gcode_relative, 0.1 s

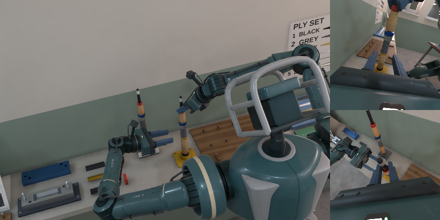R 488 131 259, 50 50 -71, 71 -71 0, 19. L 483 198 142, 7 -99 -14, -100 -7 0, 42. Base. Camera -699 475 1236, 76 -18 -62, -29 -95 -8

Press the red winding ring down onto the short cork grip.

T1 G91 G1 X0.1 Y-0.1 Z1.1 A0.0 B0.0 C0.0 S9.6
